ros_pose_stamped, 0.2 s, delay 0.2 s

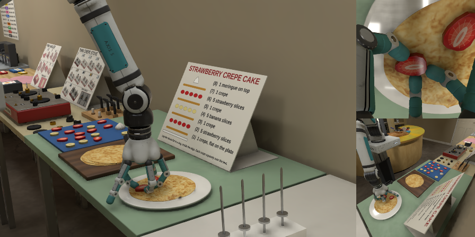R 415 -332 14, 0 0 -100, 35 -94 0, 29, tips 0 -26 133, 105 -34 136, 13 17 133, -12 16 132, -107 -34 135. Base. Camera -313 -1355 544, 62 74 -26, 75 -65 -6
pose: {position: {x: 0.4148, y: -0.3320, z: 0.0144}, orientation: {x: -0.984, y: -0.179, z: 0.000, w: 0.001}}
gripper: {position: 0.0286}
thumb: {thumb_x: 0.0000, thumb_y: -0.0255, thumb_z: 0.1328}
index: {index_x: 0.1051, index_y: -0.0337, index_z: 0.1357}
middle: {middle_x: 0.0127, middle_y: 0.0169, middle_z: 0.1328}
ring: {ring_x: -0.0121, ring_y: 0.0163, ring_z: 0.1323}
little: {little_x: -0.1066, little_y: -0.0345, little_z: 0.1349}
base: {forward: 0.0000, left: 0.0000, turn_left: 0.000}

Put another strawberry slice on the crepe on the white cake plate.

pose: {position: {x: 0.4159, y: -0.3234, z: 0.0294}, orientation: {x: -0.985, y: -0.171, z: 0.000, w: 0.002}}
gripper: {position: 0.0332}
thumb: {thumb_x: 0.0000, thumb_y: -0.0283, thumb_z: 0.1327}
middle: {middle_x: 0.0137, middle_y: 0.0190, middle_z: 0.1328}
ring: {ring_x: -0.0132, ring_y: 0.0183, ring_z: 0.1324}
little: {little_x: -0.1059, little_y: -0.0344, little_z: 0.1357}
